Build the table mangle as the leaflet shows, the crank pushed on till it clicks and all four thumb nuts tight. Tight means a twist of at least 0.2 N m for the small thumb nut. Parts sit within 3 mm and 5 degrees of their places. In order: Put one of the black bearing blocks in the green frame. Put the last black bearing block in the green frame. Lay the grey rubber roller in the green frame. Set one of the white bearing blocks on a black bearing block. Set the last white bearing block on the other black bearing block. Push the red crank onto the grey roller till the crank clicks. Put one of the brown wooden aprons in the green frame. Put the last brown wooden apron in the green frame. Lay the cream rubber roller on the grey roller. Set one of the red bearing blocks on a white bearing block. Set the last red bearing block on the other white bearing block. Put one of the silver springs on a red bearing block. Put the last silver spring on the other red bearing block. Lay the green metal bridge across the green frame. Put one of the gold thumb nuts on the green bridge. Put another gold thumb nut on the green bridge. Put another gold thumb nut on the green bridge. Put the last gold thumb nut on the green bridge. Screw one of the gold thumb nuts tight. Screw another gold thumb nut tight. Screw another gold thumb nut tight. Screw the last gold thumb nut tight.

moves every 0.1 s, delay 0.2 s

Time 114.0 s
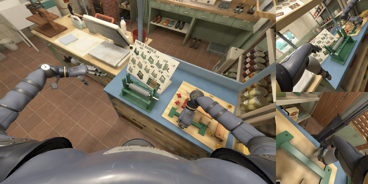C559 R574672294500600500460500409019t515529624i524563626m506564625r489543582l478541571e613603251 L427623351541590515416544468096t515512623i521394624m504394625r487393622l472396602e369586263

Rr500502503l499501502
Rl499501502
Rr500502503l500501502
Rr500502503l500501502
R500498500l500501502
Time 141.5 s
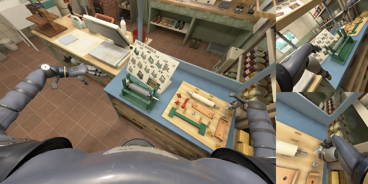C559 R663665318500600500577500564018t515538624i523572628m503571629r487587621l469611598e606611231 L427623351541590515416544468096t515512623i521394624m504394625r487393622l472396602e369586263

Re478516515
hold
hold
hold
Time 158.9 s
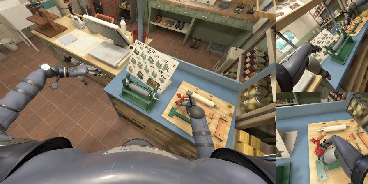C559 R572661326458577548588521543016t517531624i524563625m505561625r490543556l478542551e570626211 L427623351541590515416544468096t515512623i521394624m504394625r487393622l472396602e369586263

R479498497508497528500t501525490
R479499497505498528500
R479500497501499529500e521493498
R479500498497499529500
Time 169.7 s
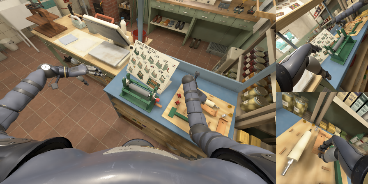C559 R606663331520598500574485434003t515538624i524556626m506556625r490540560l479539554e569622268 L427623351541590515416544468096t515512623i521394624m504394625r487393622l472396602e369586263

R491491498500492499500
R482484496501485499500e497509479
R474478494502478500500r499501499l500501499e497511472
R469473493502474500500
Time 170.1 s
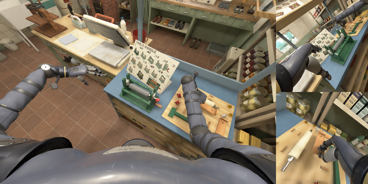C559 R602660330521598504581485443003t515538624i524555626m507556625r491541557l479539552e569624263 L427623351541590515416544468096t515512623i521394624m504394625r487393622l472396602e369586262

R468471492502473499500
R468471492502472500500t503518494r500502499l500501499e503506472
R469471493502472500500e499505474
R468472494502472499500e502503478
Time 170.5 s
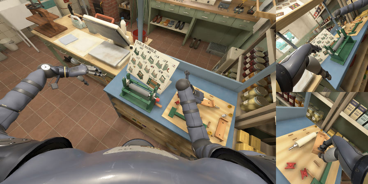C559 R588647328517597515597486481003t515538624i524555626m507556625r490542556l478540552e570628250 L427623351541590515416544468096t515512623i521394624m504394625r487393622l472396602e370586263

R469474496502472499500e498503480
R471476497502472500500e500502482
R472478500502472500500e501501484
R474481502503472500500e501501486
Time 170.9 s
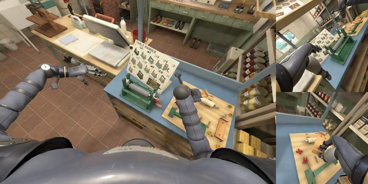C559 R574635326509597524596485523003t515538624i524556626m507556625r490543556l478541551e570629241 L427623351541590515416544468096t515512623i521394624m504394625r487393622l472396602e370586263

R475483504503472500500
R476484506502472500500
R477486508502472500500
R478488509503472500500
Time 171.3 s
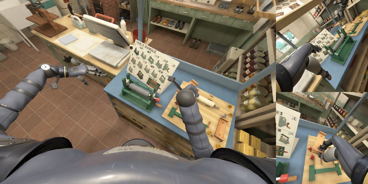C559 R562627328498596529578483561003t515538624i524556626m507556625r490543556l478541551e573628237 L427623351541590515416544468096t515512623i521394624m504394625r487393622l472396602e370586263

R479489510503472501500
R480490512502472501500e528489507
R481492514502472500500e529487510
R482494515503472500500e528487512
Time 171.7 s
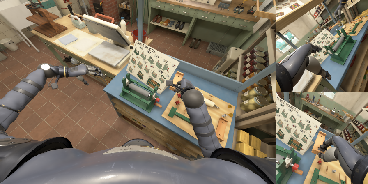C559 R552622333486595528545481587003t515538624i524555626m507556625r490543556l478541551e583625239 L427623351541590515416544468096t515512623i521394624m504394625r487393622l472396602e370586263

R483496517503472501500e527486515
R484497519502472501500
R485499521502472501500
R485501522502472501500
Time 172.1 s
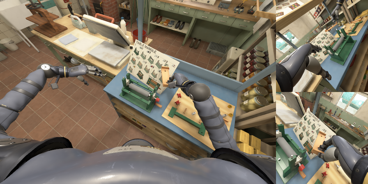C559 R543620340475594523504477597003t515538624i524555626m507556625r490543556l478541551e595619246 L427623351541590515416544468096t515512623i521394624m504394625r487393622l472396602e369586263

R486503524502472500500
R488505526503472500500
R489506527503473501500
R488506527502473501500
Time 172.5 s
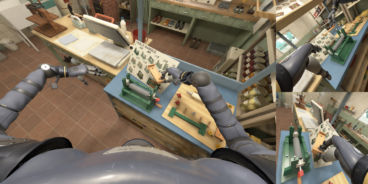C559 R537621348469594514467475591003t515538624i524556626m507556625r490543556l478541551e600613255 L427623351541590515416544468096t515512623i521394624m504394625r487393622l472396602e369586263

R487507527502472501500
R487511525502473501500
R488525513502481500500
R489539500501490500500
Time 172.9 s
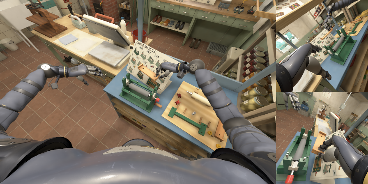C559 R530625360464593501429472565003t515538624i524556626m507556625r490543556l478541551e597605275 L427623351541590515416544468096t515512623i521394624m504394625r487393622l472396602e369586263

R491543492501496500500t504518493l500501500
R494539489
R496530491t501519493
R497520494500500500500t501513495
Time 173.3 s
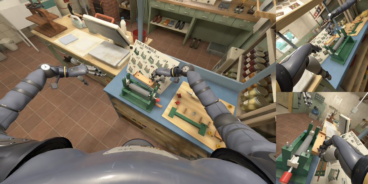C559 R526643359464593499423471557000t516544623i523552625m506551623r490543556l478542551e592610274 L427623351541590515416544468096t515512623i521394624m504394625r487393622l472396602e369586263

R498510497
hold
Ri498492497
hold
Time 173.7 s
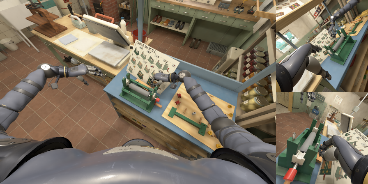C559 R525648357464593499423471557000t516545623i523552625m506551623r490543556l478542551e591612272 L427623351541590515416544468096t515512623i521394624m504394625r487393622l472396602e370586262

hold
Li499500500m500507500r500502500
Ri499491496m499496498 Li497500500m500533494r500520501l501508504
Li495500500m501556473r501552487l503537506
